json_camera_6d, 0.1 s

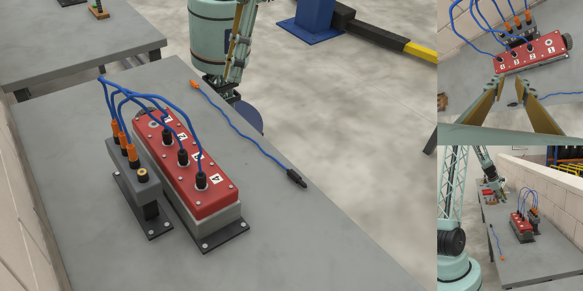R 35 -177 844, -19 93 30, -17 -33 93, 32. Camera 798, 0 -72 -70
{"arm": {"position": [0.035, -0.177, 0.844], "rotation": [-0.967, -0.131, -0.219, -0.165, -0.331, 0.929], "gripper": 0.032}}

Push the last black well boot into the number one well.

{"arm": {"position": [0.064, -0.162, 0.853], "rotation": [-0.996, -0.052, -0.078, -0.055, -0.348, 0.936], "gripper": 0.032}}
